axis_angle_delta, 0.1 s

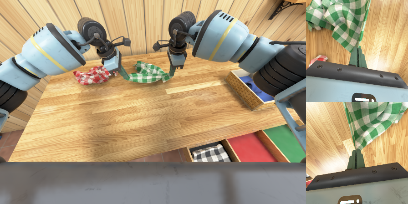R 626 -95 904, 8 1 -100, 99 13 8, 2. L 600 137 910, 11 -29 -95, -99 -14 -8, 2. Base. Head 0 55. Camera 203 0 1248, 57 0 -82, 0 -100 0

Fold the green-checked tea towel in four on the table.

right position: -0.2 -0.9 4.6; rotation: 0.00 -0.92 -0.39 3.8; gripper: 0.0
left position: 0.1 0.2 4.2; rotation: 0.84 -0.54 0.00 6.5; gripper: 0.0
base: 0.0 0.0 0.0
